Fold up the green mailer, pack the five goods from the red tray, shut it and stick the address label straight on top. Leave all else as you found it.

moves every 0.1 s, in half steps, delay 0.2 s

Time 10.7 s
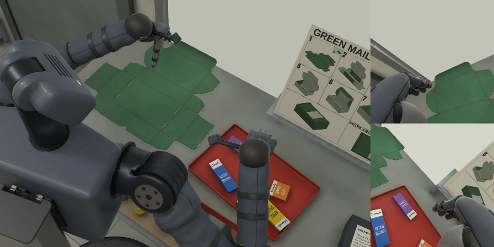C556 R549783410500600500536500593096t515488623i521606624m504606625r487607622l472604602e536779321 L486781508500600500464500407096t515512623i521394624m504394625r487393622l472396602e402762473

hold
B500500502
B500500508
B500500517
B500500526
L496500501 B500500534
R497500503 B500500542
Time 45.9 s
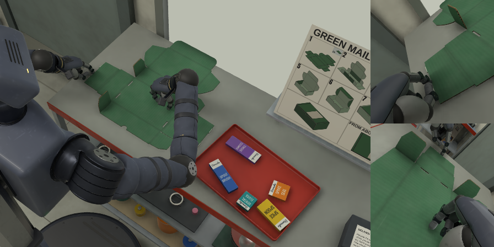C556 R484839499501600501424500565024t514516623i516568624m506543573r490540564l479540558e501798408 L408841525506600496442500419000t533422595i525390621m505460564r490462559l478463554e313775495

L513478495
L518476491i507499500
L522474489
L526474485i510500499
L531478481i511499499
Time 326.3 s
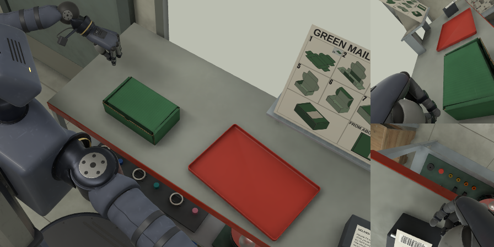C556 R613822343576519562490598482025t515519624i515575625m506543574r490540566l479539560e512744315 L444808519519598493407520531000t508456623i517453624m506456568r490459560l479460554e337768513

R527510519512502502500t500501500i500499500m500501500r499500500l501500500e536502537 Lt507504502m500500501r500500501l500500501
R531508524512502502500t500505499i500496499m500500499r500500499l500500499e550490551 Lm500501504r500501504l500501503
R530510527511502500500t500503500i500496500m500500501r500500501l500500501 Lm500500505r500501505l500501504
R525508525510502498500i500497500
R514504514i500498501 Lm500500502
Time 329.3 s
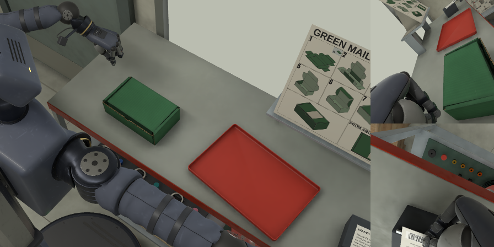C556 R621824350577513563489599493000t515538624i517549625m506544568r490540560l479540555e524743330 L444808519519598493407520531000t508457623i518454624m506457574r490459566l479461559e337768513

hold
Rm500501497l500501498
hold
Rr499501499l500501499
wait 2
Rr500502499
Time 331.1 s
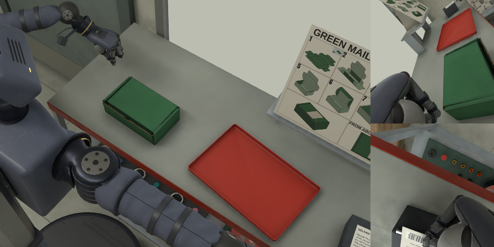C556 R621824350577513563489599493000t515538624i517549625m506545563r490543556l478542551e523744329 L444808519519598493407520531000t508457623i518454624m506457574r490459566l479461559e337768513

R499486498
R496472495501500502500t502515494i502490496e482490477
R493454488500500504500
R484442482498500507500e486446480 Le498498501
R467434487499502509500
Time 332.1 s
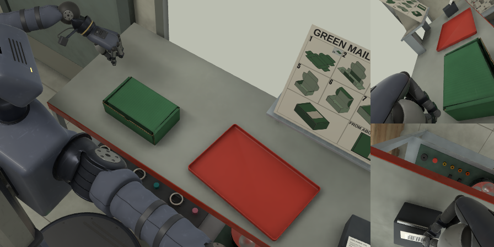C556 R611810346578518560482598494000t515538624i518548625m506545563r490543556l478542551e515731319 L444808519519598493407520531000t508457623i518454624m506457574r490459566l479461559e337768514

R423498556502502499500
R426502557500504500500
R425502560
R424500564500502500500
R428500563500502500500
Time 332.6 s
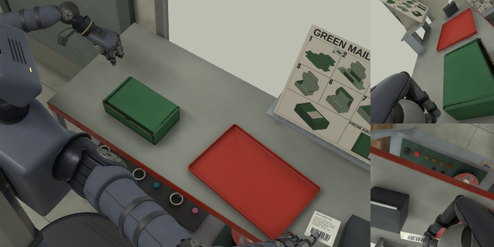C556 R587805362579519558482598493000t515538624i518548625m506545563r490543556l478542551e504714314 L444808519519598493407520531000t508457623i518454624m506457574r490459566l479461559e336767513

R434500561501502502500
R437502557501502502500
R437502557500502500500e500514494
R436498562500502500500
R440496565502504499500
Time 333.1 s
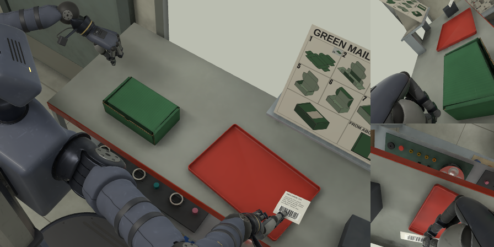C556 R568805378580519556481598493000t515538624i518548625m506545563r490543556l478542551e502712312 L444808519519598493407520531000t508457623i518454624m506457574r490459566l479461559e337767513

R447496568t504515494i501492496
R461496576500502500500
R479496583500504500500
R491496592
R489498592500502500500
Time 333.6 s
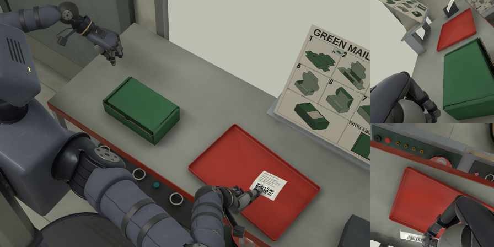C556 R554804396582519554481598494000t515538624i518548625m506545563r490543556l478542551e507719314 L444808519519598493407520531000t508457623i518454624m506457574r490459566l479461559e337767513

R483498588500502500500
R474500586500502500500
R466502582500502500500
R460500583500502500500
R455500582500502500500
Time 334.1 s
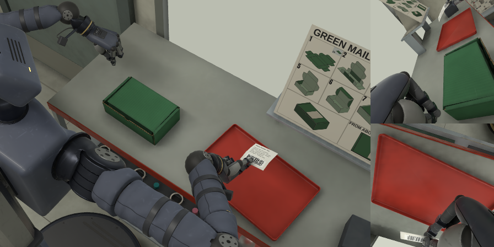C556 R549803420583519552481598495000t515538624i518548625m506545563r490543556l478542551e521737326 L444808519519598493407520531000t508457623i518454624m506457574r490459566l479461559e337767513

R448498576
R442500570500502500500e525568591
R433498565502504499500
R427496561
R420498553500502500500e504554602
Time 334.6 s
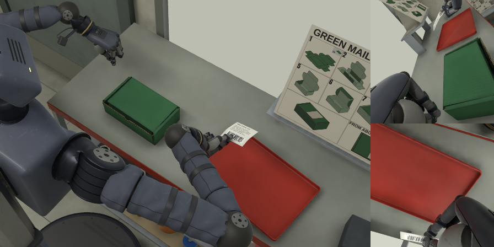C556 R535803440584519551481598495000t515538624i518548625m506545563r490543556l478542551e530758347 L444808519519598493407520531000t508457623i518454624m506457574r490459566l479461559e337767513

R415502546e494550605
R412500539500502500500
R410500533500504500500
R411502524
R412504517500502500500t505516494e479514599
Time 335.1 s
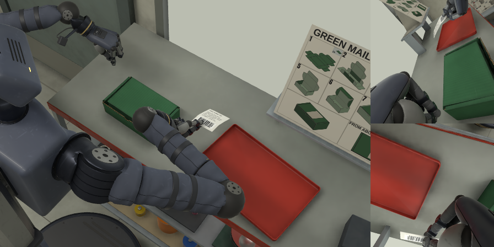C556 R513803452585519549481598495000t515538624i518548625m506545563r490543556l478542551e529774375 L444808519519598493407520531000t508457623i518454624m506457574r490459566l479461559e337767513

R424502509e502448609
R441498502500502500500e510408612
R451496500500504500500e499406606
R446500521499504503500e477440599
R439506548497502503500e455464599
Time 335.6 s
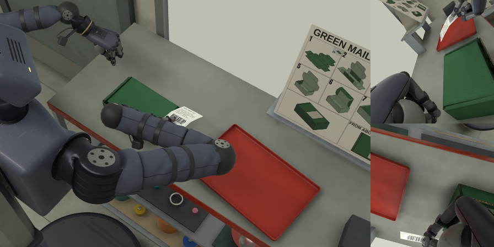C556 R492803455586518548481598496000t516538624i518548625m506545563r490543556l478542551e525770403 L444808519519598493407520531000t508456623i518454624m506457574r490459566l479461559e337767513

R432512561e443466602
R429512565497500503500e434456599
R431516564e432472583
R432520563
R434522561499500503500
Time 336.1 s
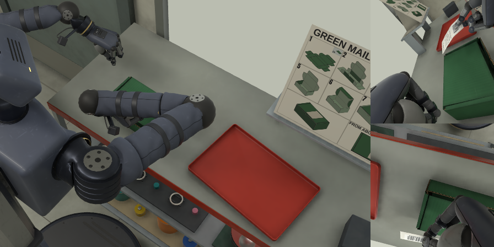C556 R475806468586520546480598495000t516538624i518548625m506545563r490543556l478542551e512757430 L444808520519598493407520531000t508456623i518454624m506457574r490459566l479461559e337767513

R434518556497500503500e434528541
R455512537e458522523
R482504514e485514506
hold
R503500497
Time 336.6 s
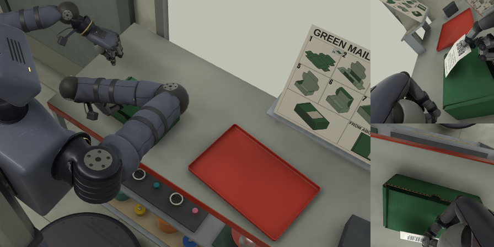C556 R459810481586522545479597493000t516538624i518548625m506545563r490543556l478542551e495760443 L444808520519598493407520531000t508456623i518454624m506457574r490459566l479461559e337768514

hold
hold
hold
hold
hold
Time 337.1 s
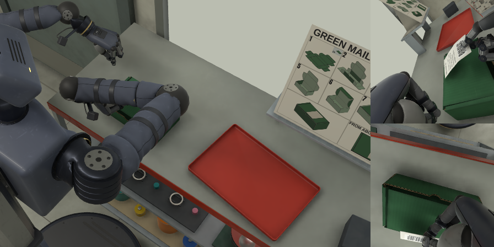C556 R460810481586522546478597493000t516538624i518548625m506545563r490543556l478542551e495761442 L444808519519598493407520531000t508456623i518454624m506457574r490459566l479461559e337768514

hold
hold
hold
hold
hold
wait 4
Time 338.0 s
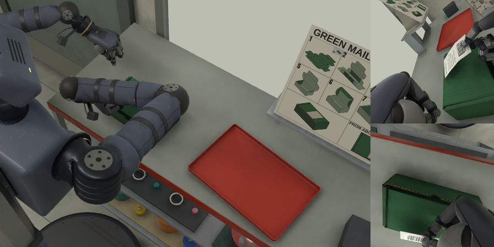C556 R460810481586522546478597493000t516538624i518548625m506545563r490543556l478542551e495761442 L444808519519598493407520531000t508456623i518453624m506457574r490459566l479461559e337768514

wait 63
R500502500501500502500
R499508503506500509500
R497514503508500514500 L505500496
R499520503504500511500 L532500477499504496500
R501522502498500507500 L560498457498510494500
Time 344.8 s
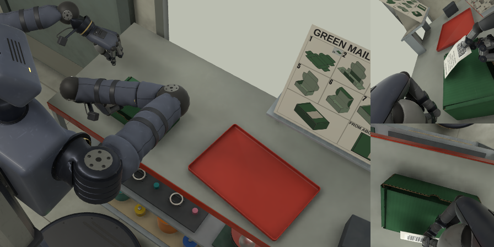C556 R459811481586524546476597495000t516538624i518548625m506545563r490543556l478542551e496762442 L444808519519598493407520531000t508456623i518453624m506457574r490459566l479461559e337768514

R501522502493500509500 L574500447498512494500
R500520500487500511500 L576500446498514494500
R500518500481500516500 L574502447497516493500
R499516498478500520500 L570504449496516491500
R500510500485500512500 L564510451493520488500e564524492
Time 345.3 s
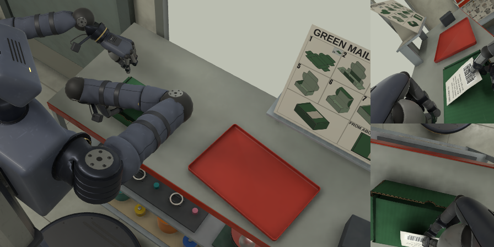C556 R459817482583533545467594492000t516538624i518548625m506545563r490543556l478542551e498764439 L459808509523597490411525538000t508456623i518453624m506457574r490459566l479461559e349773515

L554520457493524488500
L532542472496522489500
L511562489496516491500
L499546498496508495500
hold
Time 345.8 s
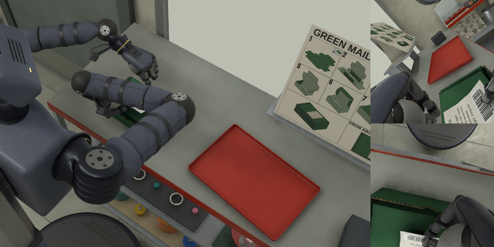C556 R459820481580545541459589482000t516538624i518548625m506545563r490543556l478542551e499766438 L474813498529594480423535553000t508456623i518453624m506456574r490459566l479461559e365780512

L500500500
hold
hold
hold
hold
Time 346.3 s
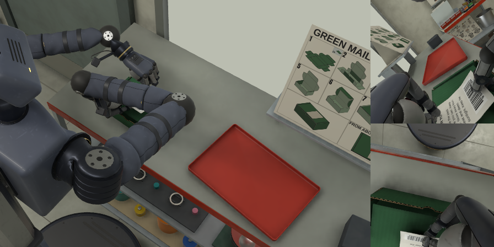C556 R459820481580545541459589482000t516538624i518548625m506545563r490543556l478542551e499766438 L474819497530593477425538555000t508456623i518453624m506457574r490459566l479461559e366784510

hold
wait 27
R500498500500502500500 L497508499
L495516498
R498500501500502500500 L496518500
L498516501
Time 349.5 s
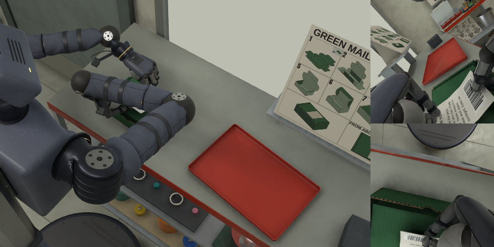C556 R459820481580545540459589482000t516538624i518548625m506545563r490543556l478542551e499766438 L474819497530593477425538555000t508456623i518453624m506457574r490459566l479461559e366784510

L502514499
L504512499
L502510499
hold
hold
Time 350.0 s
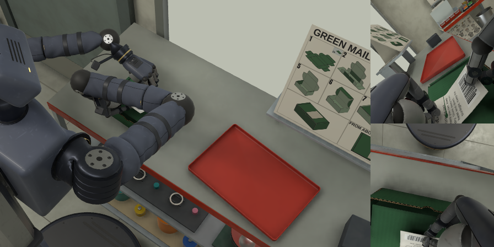C556 R459819482580545539459589482000t516539624i518548625m506545563r490543556l478542551e499766438 L474823497530593478425538555000t508455623i517453624m506457574r490459566l479461559e366785509

hold
hold
hold
hold
hold
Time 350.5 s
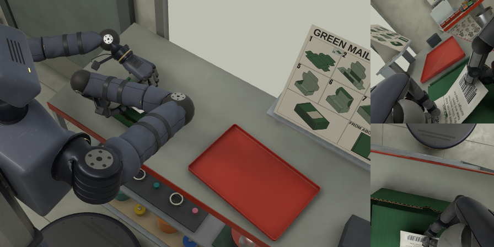C556 R459820481580545540459589482000t516539624i518548625m506545563r490543556l478542551e499766438 L474823497531593478425538555000t508455623i517452625m506457574r490459566l479461559e366786509

hold
hold
hold
hold
hold
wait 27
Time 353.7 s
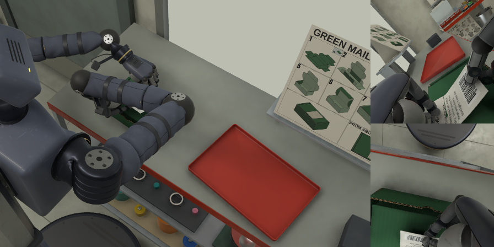C556 R459820481580545540459589482000t516539624i518548625m506545563r490543556l478542551e499766438 L474823497531593478425538555000t508454623i517452625m506457574r490459566l479461559e366786509

hold
hold
hold
hold
hold
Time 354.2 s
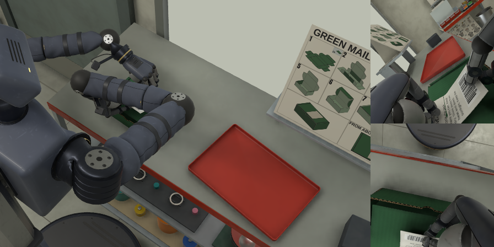C556 R459820481580545540459589482000t516539624i518548625m506545563r490543556l478542551e499766438 L474823497531593478425538555000t508454623i517452625m506457574r490459566l479461559e366786509

hold
hold
Ri501492497
R499498498t502508498i500496499
R496496495t500499500i500501500
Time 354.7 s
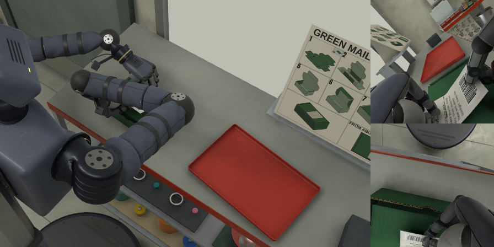C556 R459820481580545539459589482000t516539624i518548625m506545563r490543556l478542551e499766438 L474823497531593478425538555000t508454623i517452625m506457574r490459566l479461559e366786509

R486496482t500498500i500501500
R477494464t500497500
R484480442t500496500i500500501e508486499
R504464429t500496500i500501500e525450499
R542466436t500488500i498516500m500499505r500499502l500500502e550442480
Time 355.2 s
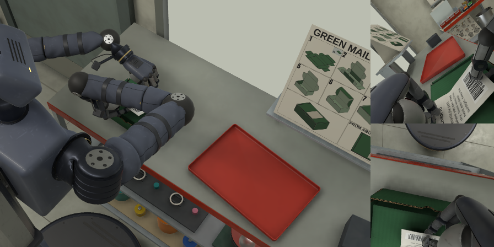C556 R457819478580545540459589482000t516537624i518552626m506545563r490543556l478542551e499766438 L474823497530593477425538555000t508454623i517452625m506457574r490459566l479461559e366786509

R570476449t500495501i498513500m500500506r500498506l500499503 L499506498
R588486457t499489501i496523498m500500506r500498504e575460438 L495496493
R594494461t499496500i497511497m500501504r500497504l501498505e572448433 L488486485
R591500464503502497500t499489500i497515496m500500502r500498504l501499503e566454429 L480492478
R590502467506500493500i499510497m500500502l500500503 L477508475
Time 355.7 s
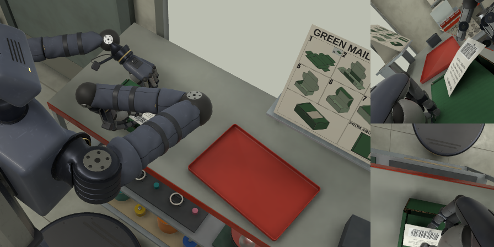C556 R469812463580545540459589482013t516528625i516566626m506544569r490541560l478541554e513755430 L474822497530593478425538555000t508455623i517452625m506457574r490459566l479461559e366785509

R591498470506500493500t500485500i499517497m500499504l500500502 L486518482
R594494476507500495500t500491500i500511499r500500502 L495514493
R597498485507500495500t501486500i501515500 L495500493
R591502492506500493500t500488500i501514501r500501501l501500501 L493490488
R557502497t500492500i501511501r500501501 L486494482
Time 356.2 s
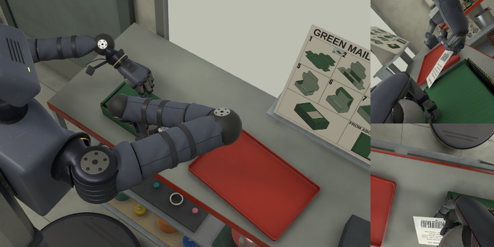C556 R493811455582540542462592487040t515511625i513589621m506544574r490539564l478540558e529746408 L470823492531593478425538555000t508455623i517452625m506457574r490459566l479461559e361786509

Rt500499500i502505501 L481506479
R498498501i501499502l500499501 L486516486t507501501
Ri501495502 L494514496
Ri500493502 L496500495
Ri500493502 L494488490e490488508
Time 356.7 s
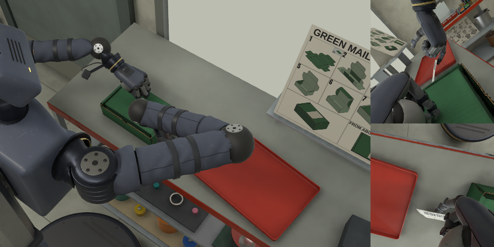C556 R506811454583536543465593489056t515502625i515603623m506544574r490540566l479539559e533743397 L467823488530593478425538555000t508455623i517452625m506457574r490459566l479461559e358786508

Ri500493501 L489492483
Ri500494501 L484506481
L486516486
Ri500497500 L494514496
L495500493
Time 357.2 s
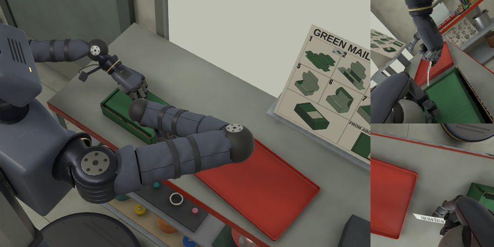C556 R506811454583536543465593489050t515503625i516592626m506544574r490540566l479539560e533743397 L465823485530593478425537555000t508456623i517452625m506457574r490459566l479461559e355785509

L493486488
Ri499500500 L488492481
Ri499501500 L484504481
L486516486
Ri500501500 L496512495501502502500
